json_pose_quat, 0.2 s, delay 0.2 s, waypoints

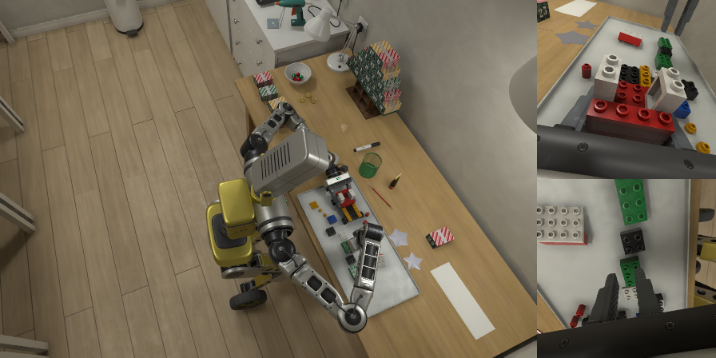R 355 -221 84, -2 8 -100, -99 -15 0, 22. L 401 -10 41, 14 -94 -31, -99 -15 0, 64. Base. Camera -115 -569 1454, 14 46 -88, 97 -24 2
{"right": {"position": [0.355, -0.221, 0.084], "rotation": [0.026, -0.758, 0.651, 0.033], "gripper": 0.022}, "left": {"position": [0.401, -0.010, 0.041], "rotation": [0.382, 0.614, -0.527, 0.446], "gripper": 0.064}, "base": [0.000, 0.000, 0.000]}

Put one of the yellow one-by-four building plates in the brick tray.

{"right": {"position": [0.375, -0.129, 0.084], "rotation": [0.009, -0.759, 0.651, 0.010]}, "left": {"rotation": [0.381, 0.617, -0.525, 0.446], "gripper": 0.053}}
